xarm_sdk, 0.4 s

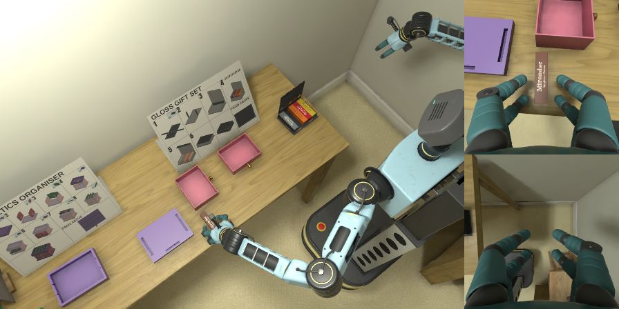R 477 -329 221, 34 0 -94, 0 -100 0, 32, tips 19 -24 131, 19 24 131, -19 24 131, -19 -25 131. L 334 625 44, 57 4 -82, 7 -100 0, 43, tips 19 30 131, 19 -30 131, -19 -30 131, -19 30 131. Base. Camera -11 764 1515, 34 -23 -91, -59 -81 -2
right.set_servo_cartesian([477.4, -328.6, 221.4, 180.0, -20.1, 0.0])
right.set_gripper_position(246)
right.move_thumb(18.6, -24.4, 131.3)
right.move_index(18.6, 24.1, 131.3)
right.move_middle(-18.6, 24.3, 131.2)
right.move_ring(-18.6, -24.5, 131.2)
left.set_servo_cartesian([333.6, 624.8, 44.4, 179.9, -35.0, 4.0])
left.set_gripper_position(330)
left.move_thumb(19.0, 29.9, 131.1)
left.move_index(18.6, -29.7, 131.2)
left.move_middle(-18.6, -29.6, 131.2)
left.move_ring(-18.6, 29.6, 131.0)
base.move(0.0, 0.0, 0.0)

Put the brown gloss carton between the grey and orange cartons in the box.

right.set_servo_cartesian([477.3, -328.9, 221.4, 180.0, -20.1, 0.0])
right.set_gripper_position(248)
right.move_thumb(19.0, -24.4, 131.7)
right.move_index(18.6, 24.9, 131.6)
right.move_middle(-18.6, 24.2, 131.3)
right.move_ring(-18.6, -24.4, 131.3)
left.set_servo_cartesian([335.5, 625.5, 32.5, 180.2, -35.0, 4.3])
left.set_gripper_position(332)
left.move_thumb(19.0, 30.0, 131.1)
left.move_index(18.6, -29.4, 131.2)
left.move_middle(-18.6, -29.8, 131.2)
left.move_ring(-18.6, 29.9, 131.0)
base.move(0.0, 0.2, 0.0)
